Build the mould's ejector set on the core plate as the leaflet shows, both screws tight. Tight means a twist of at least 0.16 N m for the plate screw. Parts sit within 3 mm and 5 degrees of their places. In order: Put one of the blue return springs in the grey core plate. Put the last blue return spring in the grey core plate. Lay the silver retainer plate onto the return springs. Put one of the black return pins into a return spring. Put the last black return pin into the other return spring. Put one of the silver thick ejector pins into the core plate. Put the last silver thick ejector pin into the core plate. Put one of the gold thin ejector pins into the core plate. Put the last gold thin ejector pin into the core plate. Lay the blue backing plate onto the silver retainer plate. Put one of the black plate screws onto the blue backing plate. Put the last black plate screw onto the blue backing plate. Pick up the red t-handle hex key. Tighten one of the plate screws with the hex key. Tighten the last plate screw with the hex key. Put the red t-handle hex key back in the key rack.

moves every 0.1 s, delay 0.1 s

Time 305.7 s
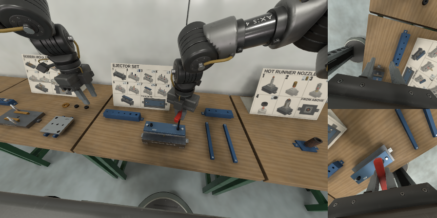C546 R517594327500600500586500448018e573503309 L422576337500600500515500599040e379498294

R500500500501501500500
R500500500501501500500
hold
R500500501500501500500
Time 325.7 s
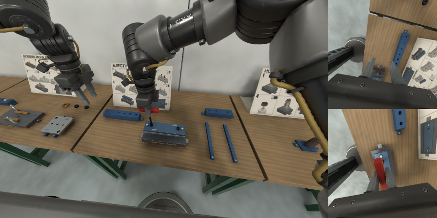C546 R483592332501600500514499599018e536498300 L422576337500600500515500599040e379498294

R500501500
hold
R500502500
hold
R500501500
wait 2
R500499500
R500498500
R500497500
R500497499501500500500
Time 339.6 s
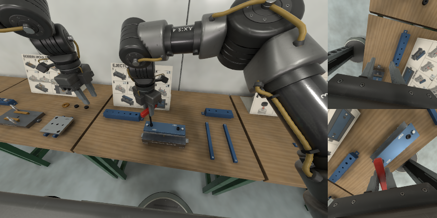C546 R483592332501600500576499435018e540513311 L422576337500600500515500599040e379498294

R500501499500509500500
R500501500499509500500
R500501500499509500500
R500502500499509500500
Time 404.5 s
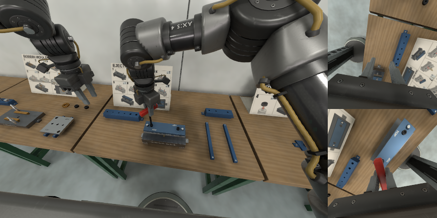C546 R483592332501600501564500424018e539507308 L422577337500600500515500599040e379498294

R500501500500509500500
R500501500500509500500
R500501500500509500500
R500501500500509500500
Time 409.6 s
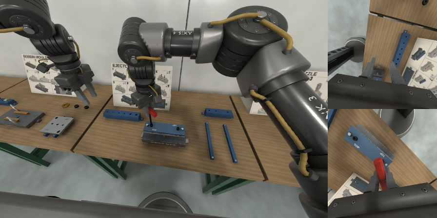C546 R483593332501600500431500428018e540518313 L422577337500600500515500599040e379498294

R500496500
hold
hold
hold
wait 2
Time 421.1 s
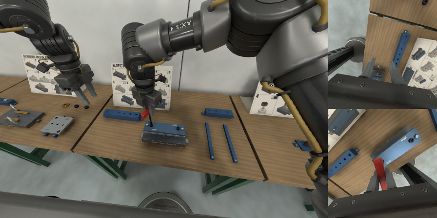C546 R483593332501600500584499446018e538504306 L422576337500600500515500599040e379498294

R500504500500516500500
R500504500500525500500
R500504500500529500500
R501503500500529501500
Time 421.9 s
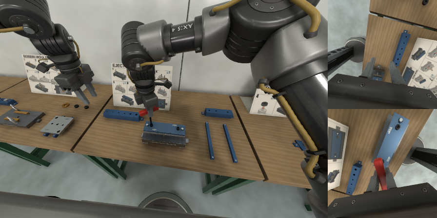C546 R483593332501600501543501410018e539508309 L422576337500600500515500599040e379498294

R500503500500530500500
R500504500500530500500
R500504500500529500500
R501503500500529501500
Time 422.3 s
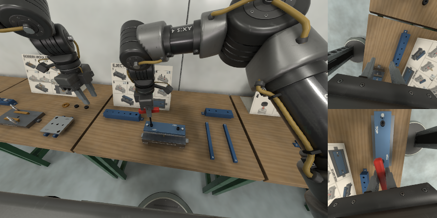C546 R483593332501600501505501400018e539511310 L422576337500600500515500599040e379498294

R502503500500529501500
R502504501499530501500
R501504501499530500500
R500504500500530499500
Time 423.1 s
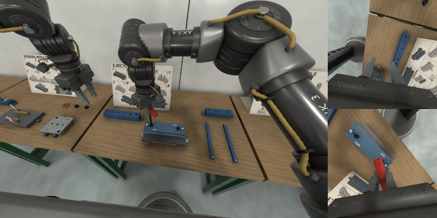C546 R483593332501600500437501423018e540517313 L422576337500600500515500599040e379498294

R501499501500510500500
R501498500500500500500
R501498501500495500500
R500498500
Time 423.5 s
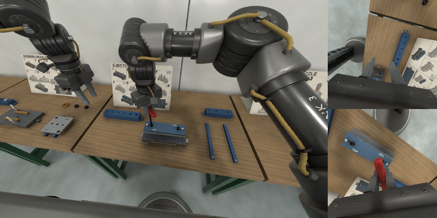C546 R483593332501600500421500439018e541518313 L422576337500600500515500599040e379498293

R500497500
R500497499
R500496500
hold
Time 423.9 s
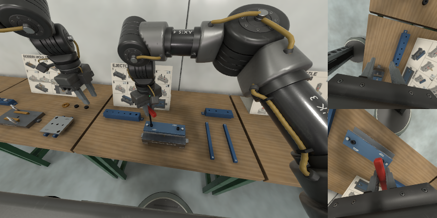C546 R483592332501600500423500437018e540517313 L422576337500600500515500599040e379498294

hold
R500499499500499500500
hold
hold
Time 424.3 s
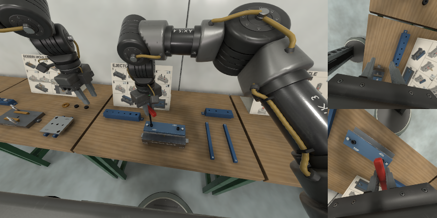C546 R483592332501600500423500437018e540517313 L422576337500600500515500599040e379498293

hold
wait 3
R500500500500497500500e500493497
R500500500500482500500e500481491
R500499499501465500500
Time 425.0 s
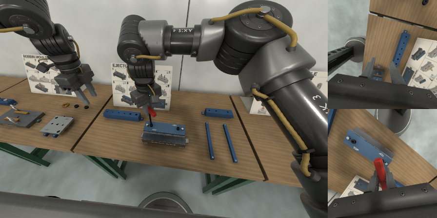C546 R483592332501600500425500434018e540516312 L422576337500600500515500599040e379498293

R500499499500453500500
R500499499500451500500
R501500500500451500500
R501499501500451500500
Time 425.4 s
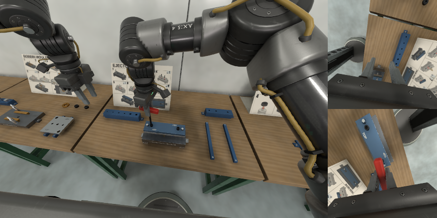C546 R483592332501600500476500403018e539510310 L422576337500600500515500599040e379498294

R501499500500451500500e498488492
R500499499500451500500
R500499499500452500500
R500499500500451500500
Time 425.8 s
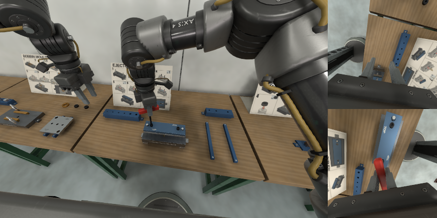C546 R483591332500600501541500409018e539506307 L422576337500600500515500599040e379498293

R501500501500451500500
R500500500500451500500e496488491
R500499500500451500500
R500499499500450500500
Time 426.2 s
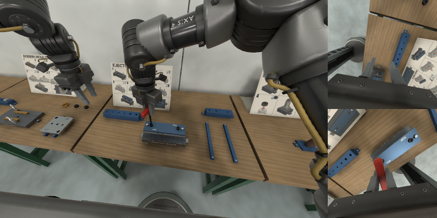C546 R483592332500600500588500453018e538502304 L422576337500600500515500599040e379498293

R500499500500451500500
R501500500500454500500
R500500500500470500500
R500499500500486500500
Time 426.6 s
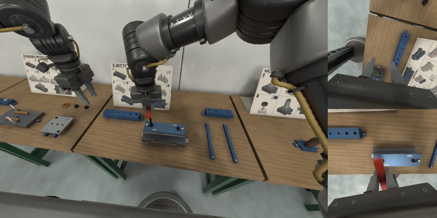C546 R483592332500600500600500508018e536498301 L422576337500600500515500599040e379498294

hold
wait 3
R501500500
hold
R501499499
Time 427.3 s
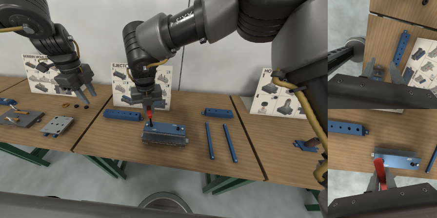C546 R483591332500600500598500520018e536498300 L422576337500600500515500599040e379498293

R501499499
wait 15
R500500500
R499501500
R499502500
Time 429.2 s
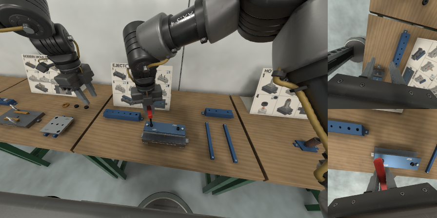C546 R483591332500600500598500520018e536497300 L422576337500600500515500599040e379498293

R500502500
R500502500
hold
R500502500
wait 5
R500500500
hold
hold
hold
hold
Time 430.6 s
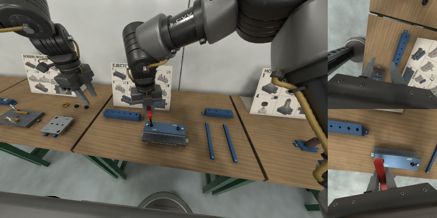C546 R483592332500600500598500520018e536498300 L422576337500600500515500599040e379498293

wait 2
R500501500
hold
R500502500500502500500
R500502500500505500500
R500501500500508500500
R500501500500509500500
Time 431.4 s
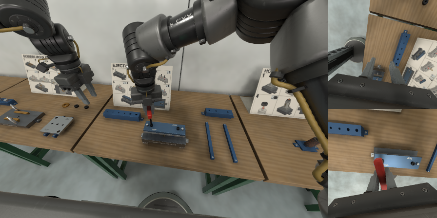C546 R483592332500600501598499517018e536498301 L422576337500600500515500599040e379498294

R500501500500509500500
R500502500500509500500
R500501500500509500500
R500501500500509500500
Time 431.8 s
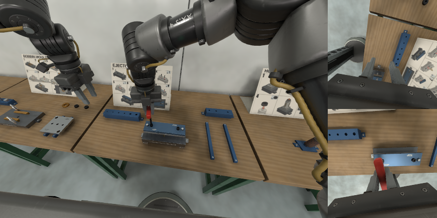C546 R483592332501600500600499504018e536499301 L422576337500600500515500599040e379498294

R500501500500509500500
R501502500500509501500
R501502500500509501500
R500501500500509500500
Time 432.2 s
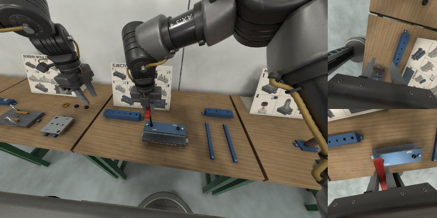C546 R483592332500600501600500492018e537500302 L422576337500600500515500599040e379498294

R500501500500509500500
R500501500500510500500
R500502500500510500500
R500502500500509500500
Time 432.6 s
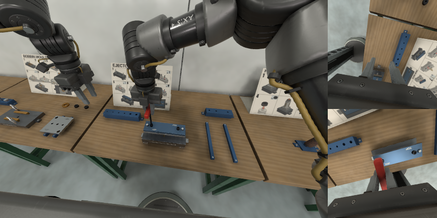C546 R483592332500600500598500479018e537500303 L422576337500600500515500599040e379498294

R500501500500509500500
R500501500500509500500
R500501500500509500500
R500502500500509500500
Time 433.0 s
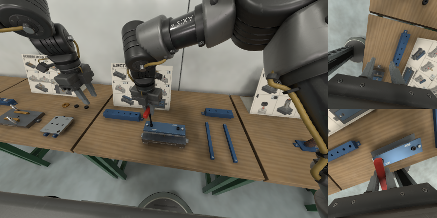C546 R483592332500600500595500468018e537501303 L422576337500600500515500599040e379498294

R500502500500509500500
R500501500500509500500
R500501500500509500500
R500501500500509500500
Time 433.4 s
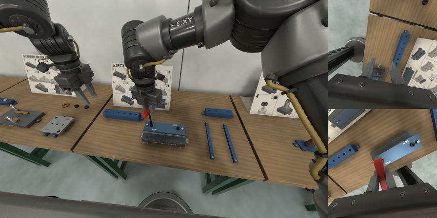C546 R483592332501600501590500457018e538502304 L422576337500600500515500599040e379498294

R500501500500509500500
R500501500500509500500
R500502500500509500500
R500501500500509500500
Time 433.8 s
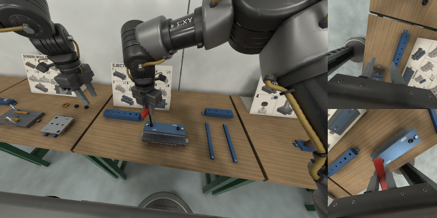C546 R483592332501600500584500446018e538503305 L422576337500600500515500599040e379498294

R500501500500509500500
R500502500500509500500
R500501500500509500500
R500501500500509500500
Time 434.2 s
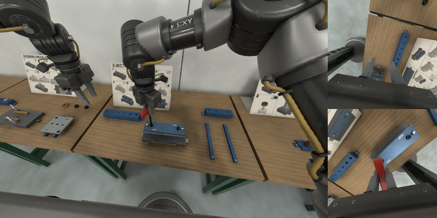C546 R483592332501600500577500436018e538504305 L422576337500600500515500599040e379498294

R500501500500509500500
R500501500500509500500
R501501500500509501500
R501500500500509501500
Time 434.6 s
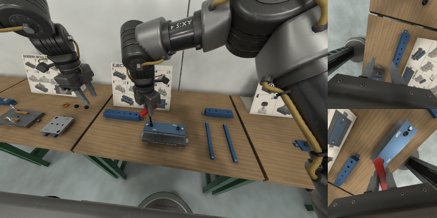C546 R483592332501600500570500428018e538505306 L422576337500600500515500599040e379498294

R500500500500509500500
R500501500500509500500
R500502499501509500500
R500502500501509500500
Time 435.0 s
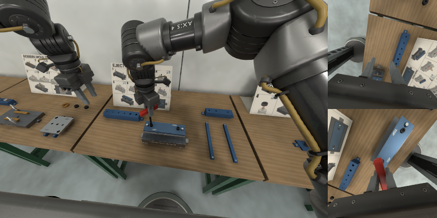C546 R483593332501600500560500420018e539506307 L422576337500600500515500599040e379498293

R500501500500509500500
R500500501499509500500
R500501500500509500500
R500501500500509500500
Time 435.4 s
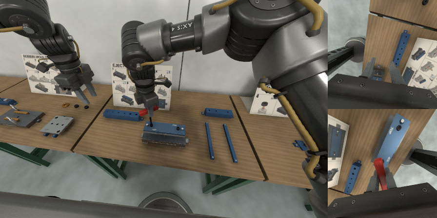C546 R483593332501600500550500414018e539507308 L422576337500600500515500599040e379498293

R500499500500497500500
hold
hold
hold
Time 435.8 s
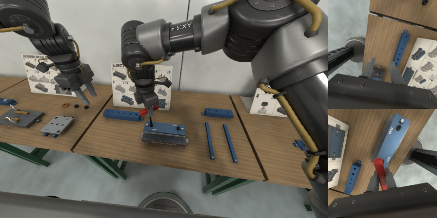C546 R483593332501600500550499413018e539507308 L422576337500600500515500599040e379498293

hold
R500500500
R500501500
R500502500
R500503500
R500503500
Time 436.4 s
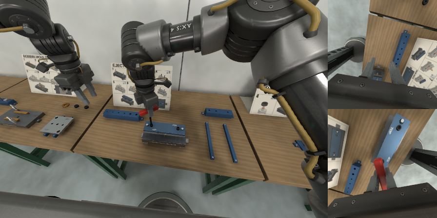C546 R483593332501600500550499413018e538508308 L422576337500600500515500599040e379498294

hold
R500502500
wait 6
R500503500
hold
hold
R500504500500505500500
R500504500500515500500
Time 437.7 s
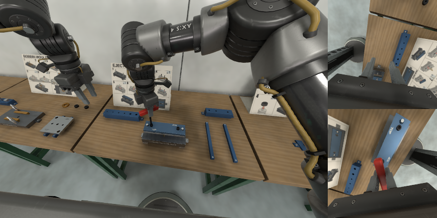C546 R483593332501600500550500413018e538508308 L422576337500600500515500599040e379498294

R500504500500523500500
R500503500500526500500
R500503500500526500500
R501504500500527501500
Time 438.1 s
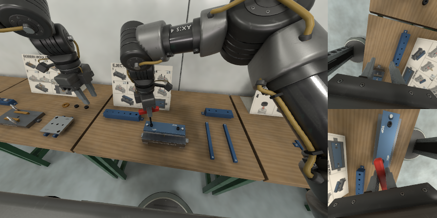C546 R483593332501600500523500403018e539509309 L422576337500600500515500599040e379498294

R501504500500527501500
R500503500500527500500
R501503501499527500500
R501503500500527500500
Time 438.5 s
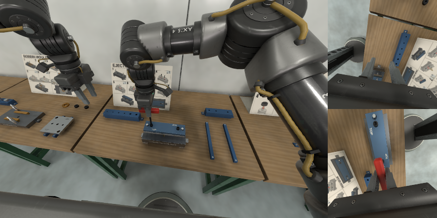C546 R483593332501600501487501401018e540512311 L422576337500600500515500599040e379498294

R501504500500527500500
R501504500500527500500
R501503500500527500500
R501503500500527500500
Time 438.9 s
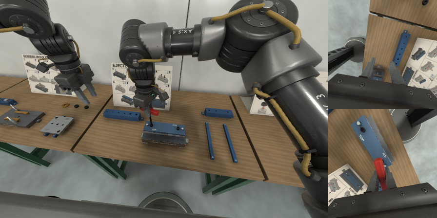C546 R483593332500600500453501412018e540515312 L422576337500600500515500599040e379498294

R501504500500527500500
R501504501499527500500
R500501501499520499500
R499498500500509499500
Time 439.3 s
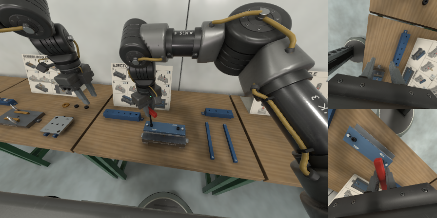C546 R483593332500600500425500433018e541517313 L422576337500600500515500599040e379498294

R499498500500500499500
R500498500500496500500
R501498500500496501500
R501497500
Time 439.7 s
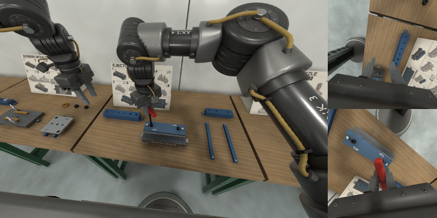C546 R483593332501600500425501434018e539517313 L422576337500600500515500599040e379498293

R501496500
R500496500
R500497500
hold
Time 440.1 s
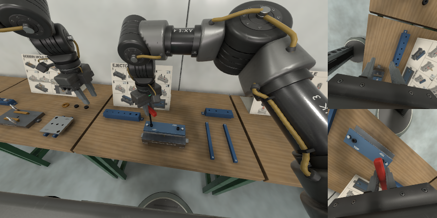C546 R483592332500600500426500433018e540516313 L422576337500600500515500599040e379498293

hold
hold
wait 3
R500500500e500496498
R500500499501491500500e500488494
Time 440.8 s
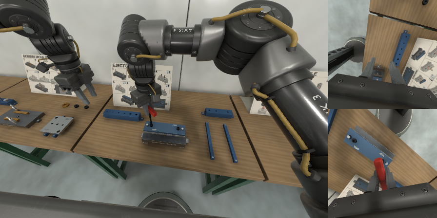C546 R483592332501600500426500433018e540516313 L422576337500600500515500599040e379498293

R500499499501474500500e499481491
R500499499500460500500
R500499500499455500500
R501500499500455500500
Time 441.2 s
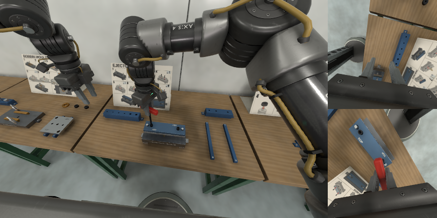C546 R483592332501600500455501411018e540511310 L422576337500600500515500599040e379498294

R501499500500455500500
R501499500500454500500e498488492
R500499499500454500500
R500499500500454500500
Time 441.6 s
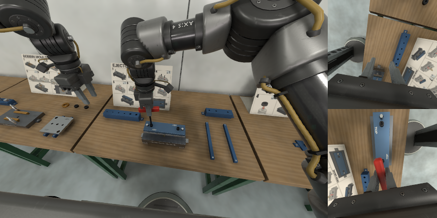C546 R483592332501600500514500401018e539507308 L422576337500600500515500599040e379498293

R500499500500454500500
R500500500500455500500
R500500500500455500500
R500499500500454500500e496488491
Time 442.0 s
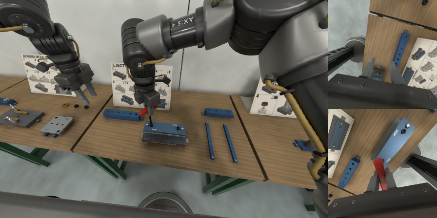C546 R483591332500600500569500428018e538503305 L422576337500600500515500599040e379498293

R500499499500454500500
R500499499500454500500
R500500500500454500500
R501499500500463500500
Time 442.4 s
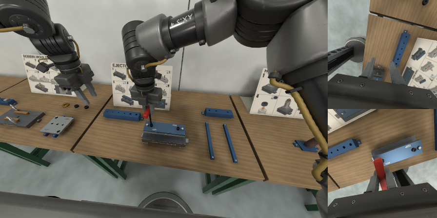C546 R483592332500600500598500481018e537500302 L422576337500600500515500599040e379498294

R501499500500480500500
R500499500
hold
hold
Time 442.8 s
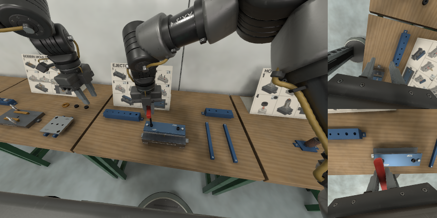C546 R483592332500600500600500507018e536498300 L422576337500600500515500599040e379498294

R500499500500500500500
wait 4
R501500499
hold
hold
hold
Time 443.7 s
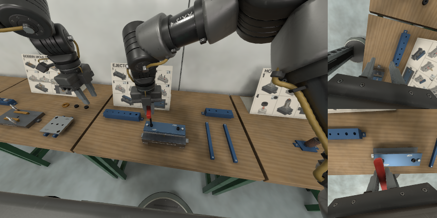C546 R483592332500600500600500507018e536498300 L422576337500600500515500599040e379498293

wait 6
R500501500
R500502500
R500502500
R500502500
hold
hold
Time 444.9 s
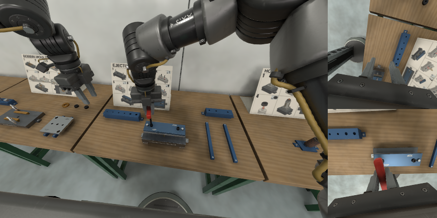C546 R483592332500600500600500507018e536498301 L422576337500600500515500599040e379498294

hold
hold
hold
hold
hold
R500500500
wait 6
R500501500
hold
R500502500500502500500
R500501500500505500500
